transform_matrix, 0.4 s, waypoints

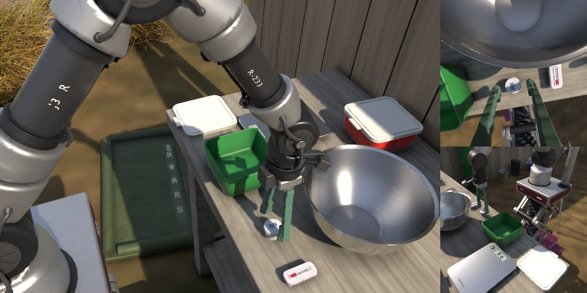R 510 -19 51, 0 0 -100, 0 -100 0, 60. Camera 217 -412 710, 29 67 -68, 92 -39 0
matrix: 1.000 0.004 -0.001 0.510 0.004 -1.000 0.002 -0.019 -0.001 -0.002 -1.000 0.051; gripper: 0.060

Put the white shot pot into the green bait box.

matrix: 1.000 0.001 -0.001 0.511 0.001 -1.000 0.001 -0.019 -0.001 -0.001 -1.000 0.019
